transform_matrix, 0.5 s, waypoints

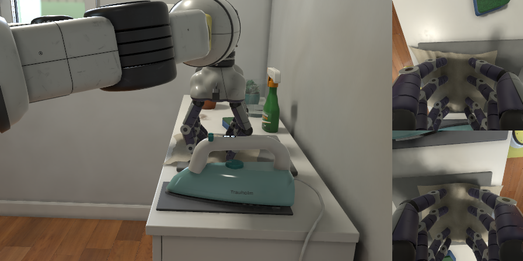R 880 -2 838, 0 0 -100, -83 56 0, 58, tips 29 -42 234, 29 42 234, -29 42 234, -29 -42 234. L 968 130 838, -1 -1 -100, 83 -55 0, 58, tips 30 42 234, 29 -42 234, -29 -42 235, -29 42 234. Camera 331 -857 1201, 47 83 -29, 87 -49 2
right matrix: -0.556 -0.831 0.002 0.880 -0.831 0.556 0.001 -0.002 -0.002 -0.001 -1.000 0.838; gripper: 0.058; thumb: 0.029 -0.042 0.234; index: 0.029 0.042 0.234; middle: -0.029 0.042 0.234; ring: -0.029 -0.042 0.234
left matrix: 0.552 0.834 -0.008 0.968 0.834 -0.552 -0.008 0.130 -0.011 -0.002 -1.000 0.838; gripper: 0.058; thumb: 0.030 0.042 0.234; index: 0.029 -0.042 0.234; middle: -0.029 -0.042 0.235; ring: -0.029 0.042 0.234

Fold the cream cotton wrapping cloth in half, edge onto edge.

right matrix: -0.557 -0.831 0.003 0.880 -0.831 0.557 -0.002 -0.002 0.000 -0.004 -1.000 0.836; gripper: 0.044; thumb: 0.029 -0.033 0.234; index: 0.029 0.035 0.234; middle: -0.029 0.035 0.234; ring: -0.029 -0.033 0.234
left matrix: 0.544 0.839 -0.008 0.968 0.839 -0.544 -0.017 0.130 -0.018 0.002 -1.000 0.837; gripper: 0.044; thumb: 0.030 0.034 0.234; index: 0.029 -0.035 0.234; middle: -0.029 -0.032 0.235; ring: -0.029 0.032 0.234
